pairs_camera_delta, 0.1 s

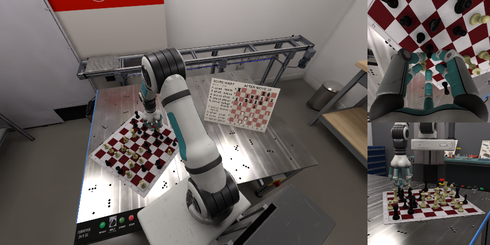R -184 20 1006, -1 61 79, -85 -42 32, 33, tips 0 -25 146, 23 -8 147, 14 20 147, -14 19 146, -23 -8 146. Base. Camera 902, 0 -62 -79

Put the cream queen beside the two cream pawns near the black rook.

position x=+2 y=-23 z=-9 rotation rx=+0.0 ry=+4.7 rz=+5.8 grip=+1 thumb thumb_x=+0 thumb_y=-1 thumb_z=+0 index index_x=+1 index_y=+0 index_z=+0 middle middle_x=+1 middle_y=+1 middle_z=+0 ring ring_x=+0 ring_y=+0 ring_z=+0 little little_x=-1 little_y=+0 little_z=+0 | base forward=+0 left=+0 turn_left=+0.0
